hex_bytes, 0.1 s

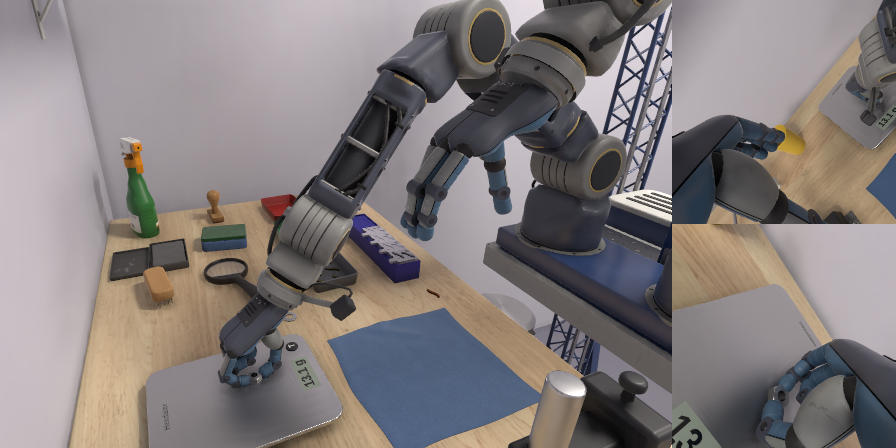R -107 420 423, 0 100 0, -85 0 -53, 5, tips 15 25 90, 15 50 91, 5 37 56, -8 34 50. L 113 151 358, 0 100 0, 93 0 38, 81, tips 13 10 103, 18 -89 104, 3 -89 105, -11 -90 102. Camera 436, 0 42 91, 100 -1 0

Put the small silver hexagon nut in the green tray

8048017C1800800800FFF800800800800800800800800800800800800800800800800800800000800800800800800800800800800800800800
